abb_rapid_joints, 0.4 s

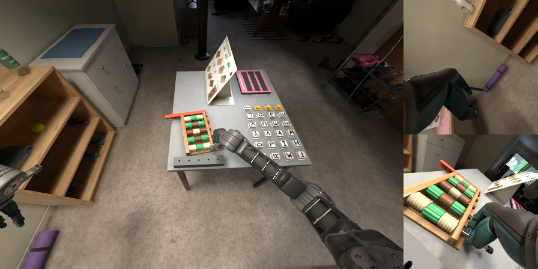R joints 16 33 -28 111 12 -81 42, 536 -232 39, -1 -2 -100, 99 -15 0, 4, tips 15 36 124, 23 55 125, 6 54 126, -11 43 56. L joints 105 73 -116 103 58 -111 89, 427 545 185, -47 16 -87, -28 -96 -2, 21, tips 15 -21 124, 15 -72 125, 7 -44 74, -10 -41 66. Torso joints 373. Base. Head -20 57. Camera 225 -24 694, 51 -19 -84, -35 -94 0
T_ROB_R: MoveAbsJ [16.0,33.1,-27.8,111.3,12.3,-80.8,42.4], vmax, fine, tool0;
T_ROB_R: g_MoveTo 3.8;
T_ROB_R: Set_thumb [14.6,35.6,124.5];
T_ROB_R: Set_index [23.0,54.6,125.3];
T_ROB_R: Set_middle [6.1,54.1,125.8];
T_ROB_R: Set_ring [-10.7,43.3,55.9];
T_ROB_L: MoveAbsJ [104.8,73.5,-116.0,102.5,57.5,-110.6,89.1], vmax, fine, tool0;
T_ROB_L: g_MoveTo 21.3;
T_ROB_L: Set_thumb [14.7,-21.4,124.1];
T_ROB_L: Set_index [14.9,-71.8,125.2];
T_ROB_L: Set_middle [6.6,-43.5,73.7];
T_ROB_L: Set_ring [-9.9,-40.5,66.1];
Set_torso [373.5];
Set_base [0.0,0.0,0.0];
Set_head [-20.4,57.4];

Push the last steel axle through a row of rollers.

T_ROB_R: MoveAbsJ [16.0,33.2,-27.8,111.3,12.4,-80.8,42.4], vmax, fine, tool0;
T_ROB_R: g_MoveTo 6.0;
T_ROB_R: Set_thumb [14.8,33.3,124.5];
T_ROB_R: Set_index [23.3,56.7,125.4];
T_ROB_R: Set_middle [6.2,56.3,125.7];
T_ROB_R: Set_ring [-10.3,42.9,55.9];
T_ROB_L: g_MoveTo 21.1;
T_ROB_L: Set_thumb [14.3,-21.3,124.1];
T_ROB_L: Set_index [14.9,-71.5,125.1];
T_ROB_L: Set_middle [6.6,-43.7,74.0];
T_ROB_L: Set_ring [-9.8,-40.4,65.7];
Set_head [-20.3,57.3];
